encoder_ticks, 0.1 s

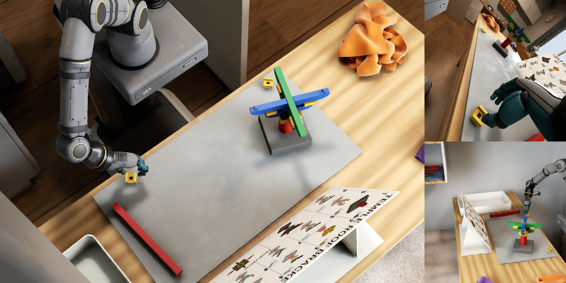R joints 57 31 6 103 37 63 -129, 367 -226 900, 1 1 -100, 57 82 1, 31, tips 13 18 105, 18 61 105, 3 61 105. Torso joints 553. Camera 1000 -398 2268, -37 26 -89, 62 78 -3
2692,2406,2119,3219,2469,2766,585,31,13,18,105,18,61,105,3,61,105,553

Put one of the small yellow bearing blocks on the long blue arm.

2696,2414,2114,3210,2465,2768,585,30,13,18,105,18,61,106,3,62,105,553
